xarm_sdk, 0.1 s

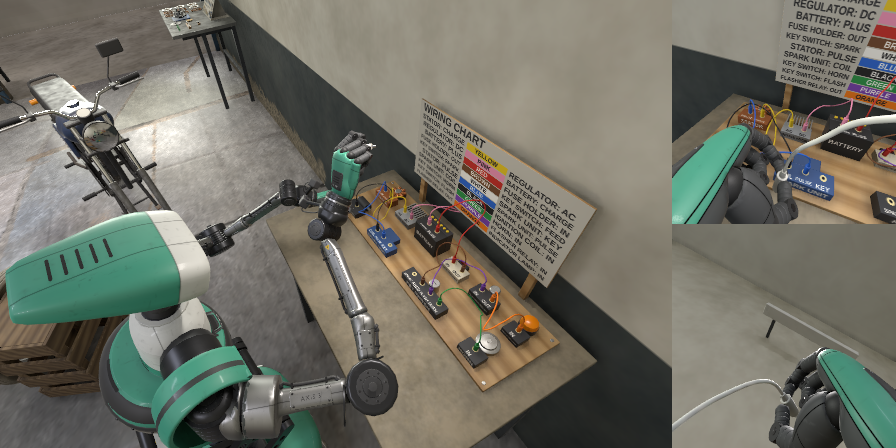R 600 -44 543, 99 9 14, -15 14 98, 0, tips 18 35 105, 19 56 108, 6 45 63, -10 43 56, -22 42 50. L 637 104 179, 27 -64 -72, -92 -39 0, 0, tips 17 -35 105, 19 -55 108, 7 -45 63, -10 -42 56, -22 -41 51. Base. Camera 159 -554 984, 38 59 -72, 79 -61 -8
right.set_servo_cartesian([600.2, -44.4, 543.1, 81.7, 8.5, 93.8])
right.set_gripper_position(0)
right.move_thumb(18.4, 35.4, 105.4)
right.move_index(18.9, 55.6, 107.5)
right.move_middle(6.4, 45.1, 62.7)
right.move_ring(-10.2, 43.4, 55.6)
right.move_little(-22.2, 41.6, 50.4)
left.set_servo_cartesian([636.7, 103.7, 178.8, 179.6, -44.0, -66.9])
left.set_gripper_position(0)
left.move_thumb(17.4, -35.4, 105.1)
left.move_index(19.2, -55.3, 107.7)
left.move_middle(6.6, -44.6, 62.8)
left.move_ring(-10.0, -42.1, 56.1)
left.move_little(-21.7, -41.5, 51.2)
base.move(0.0, 0.0, 0.0)

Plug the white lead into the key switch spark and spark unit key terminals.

right.set_servo_cartesian([609.9, -40.7, 512.7, 88.9, 1.5, 94.4])
right.set_gripper_position(5)
right.move_thumb(19.4, 43.2, 101.5)
right.move_index(20.6, 47.8, 102.5)
right.move_ring(-10.5, 42.7, 55.8)
right.move_little(-21.9, 41.7, 50.3)
left.set_servo_cartesian([656.5, 131.0, 173.3, 179.6, -44.0, -69.4])
left.move_thumb(19.8, -51.9, 96.6)
left.move_index(22.2, -38.4, 95.8)
left.move_middle(6.6, -44.6, 62.7)
left.move_ring(-10.4, -41.6, 56.5)
left.move_little(-21.3, -41.5, 51.2)
